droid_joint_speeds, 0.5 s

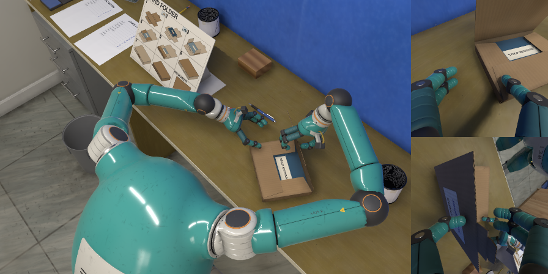R joints 108 74 -57 98 122 -96 -82, 472 -170 171, -27 34 -90, -68 60 43, 44, tips 0 -31 130, 12 30 131, -12 30 131. L joints 78 60 -53 118 -120 39 -79, 534 -5 45, 38 -74 -56, -90 -44 -4, 79, tips 0 49 145, 12 -48 147, -12 -48 147. Torso joints 330. Base. Camera -272 -508 1302, 43 42 -80, 62 -78 -7

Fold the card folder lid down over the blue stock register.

[-0.08, 0.14, 0.05, 0.40, 0.01, 0.12, 0.21, 0.66, 0.000, 0.002, 0.002, 0.000, 0.000, 0.000, 0.000, 0.000, 0.000, 0.00, 0.00, 0.00, 0.00, 0.00, 0.00, 0.00, 0.38, 0.000, 0.000, 0.000, 0.000, 0.000, 0.000, 0.000, 0.000, 0.000, 0.000, 0.000, 0.000, 0.000]
